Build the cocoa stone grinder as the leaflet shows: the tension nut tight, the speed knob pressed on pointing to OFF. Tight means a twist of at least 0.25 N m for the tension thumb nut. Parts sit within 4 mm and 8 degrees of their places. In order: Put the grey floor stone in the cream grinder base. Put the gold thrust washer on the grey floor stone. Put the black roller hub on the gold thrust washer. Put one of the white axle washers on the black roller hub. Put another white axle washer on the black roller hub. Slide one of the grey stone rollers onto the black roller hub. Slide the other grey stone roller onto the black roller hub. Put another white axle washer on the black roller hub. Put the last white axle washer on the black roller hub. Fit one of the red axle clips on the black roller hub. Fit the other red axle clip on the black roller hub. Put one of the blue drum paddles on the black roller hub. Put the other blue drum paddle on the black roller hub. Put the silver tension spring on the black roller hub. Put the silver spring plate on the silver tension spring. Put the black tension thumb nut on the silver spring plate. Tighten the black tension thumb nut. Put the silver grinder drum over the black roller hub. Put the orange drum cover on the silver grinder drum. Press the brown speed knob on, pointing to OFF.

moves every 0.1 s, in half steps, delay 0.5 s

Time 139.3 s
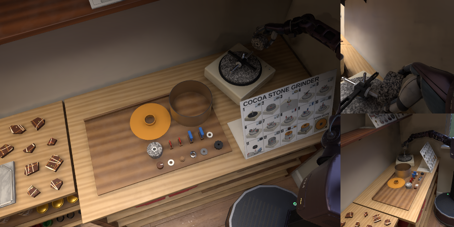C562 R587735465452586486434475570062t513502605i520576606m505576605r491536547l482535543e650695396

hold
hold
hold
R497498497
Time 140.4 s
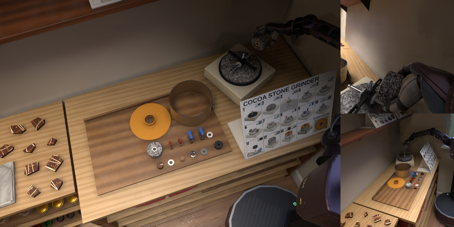C562 R586730461449585487434471570062t513502605i520576606m505576605r491536547l482535543e654688393

R538496503500506500500 B499499515
R546498503500508500500 B499499518
R548498505500508500500 B499499519
R548498504500508500500 B499499519
R545496501500508500500 B499499518
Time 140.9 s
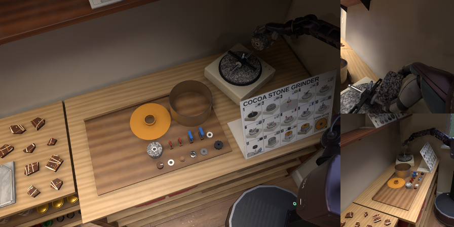C562 R586730461449585487434472570062t513502605i520576606m505576605r491536547l482535543e654688393

R539496503500508500500 B499499516
R531496501500506498500 B500499512
R520498501 B500500508
R510498499
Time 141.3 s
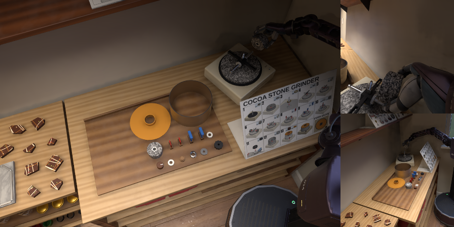C562 R586730461449585487434471570062t513502605i520576606m505576605r491536547l482535543e652686393

hold
hold
hold
hold
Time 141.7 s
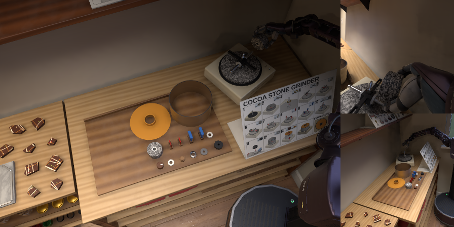C562 R586730461449585487435472570062t513502605i520576606m505576605r491536547l482535543e651684392

hold
hold
Re490492503
Re482478503
Re476472503
